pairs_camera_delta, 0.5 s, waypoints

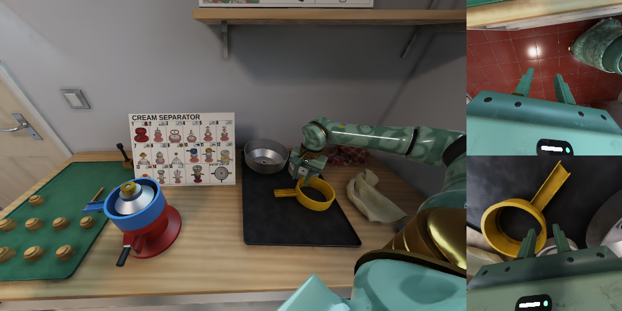R 262 90 609, 0 79 61, -78 -38 49, 34. L -524 317 218, 0 79 61, 95 20 -25, 42. Base. Head -32 38. Camera 513, 0 -79 -61

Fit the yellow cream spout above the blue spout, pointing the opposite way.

R: position x=+0 y=+14 z=+11 rotation rx=+0.1 ry=+0.0 rz=+0.1 | L: position x=+0 y=+0 z=+0 rotation rx=+0.0 ry=+0.1 rz=+0.1 | base forward=+0 left=+0 turn_left=+0.0
